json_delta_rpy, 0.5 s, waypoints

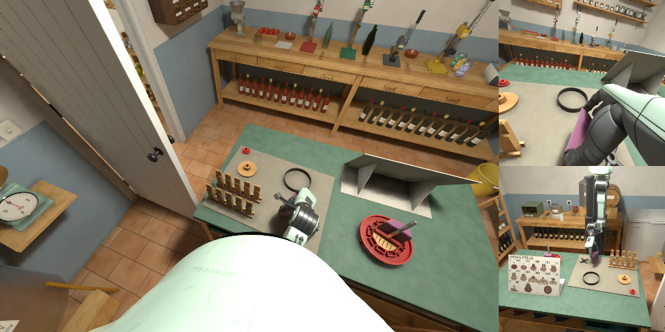R 484 -165 133, 28 28 -92, 70 -71 0, 61, tips 19 1 149, 19 108 150, 8 54 75, -13 51 67. Base. Camera 104 2 895, 59 2 -80, 3 -100 0

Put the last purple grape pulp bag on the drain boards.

{"arm": {"position": {"x": -54.3, "y": -146.7, "z": 36.4}, "rotation": {"roll": -0.6, "pitch": 0.5, "yaw": -31.3}, "grip": 0.40, "thumb": {"thumb_x": 1.1, "thumb_y": 20.3, "thumb_z": 0.1}, "index": {"index_x": 1.1, "index_y": -20.7, "index_z": -0.1}, "middle": {"middle_x": 0.0, "middle_y": -0.8, "middle_z": 0.6}, "ring": {"ring_x": 0.0, "ring_y": -0.8, "ring_z": 0.5}}, "base": {"forward": -0.1, "left": 0.0, "turn_left": 0.0}}
